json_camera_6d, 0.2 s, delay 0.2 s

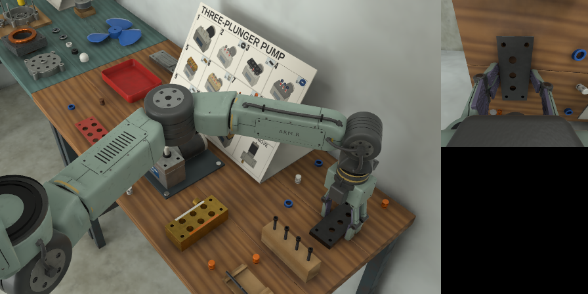R 261 159 1000, 1 73 69, -68 -50 54, 61. Base. Camera 826, -1 -72 -69
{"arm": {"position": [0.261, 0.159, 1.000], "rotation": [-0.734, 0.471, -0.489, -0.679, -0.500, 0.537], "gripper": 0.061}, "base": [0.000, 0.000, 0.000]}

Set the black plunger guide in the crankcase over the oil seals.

{"arm": {"position": [0.261, 0.159, 1.000], "rotation": [-0.734, 0.472, -0.488, -0.679, -0.500, 0.538], "gripper": 0.046}, "base": [0.000, 0.000, 0.000]}
